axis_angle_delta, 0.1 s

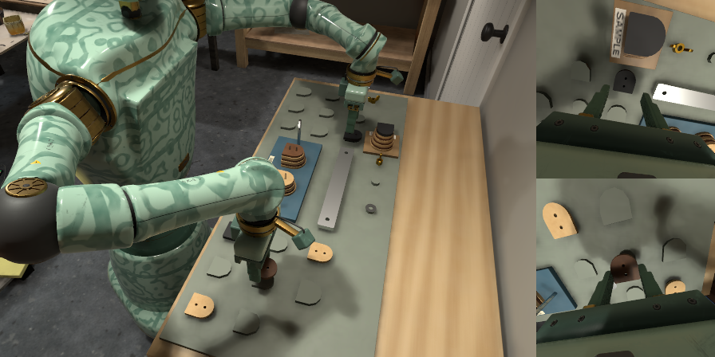R 469 -286 58, 0 0 -100, 0 -100 0, 44. L 561 196 68, 0 0 -100, -1 -100 0, 55. Base. Camera 613 -673 686, -22 68 -70, 95 31 0

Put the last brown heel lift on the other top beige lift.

right position: -0.5 3.0 2.9; rotation: -0.33 0.94 0.02 0.2; gripper: 3.4
left position: 0.0 0.0 0.0
base: 0.0 0.0 0.0
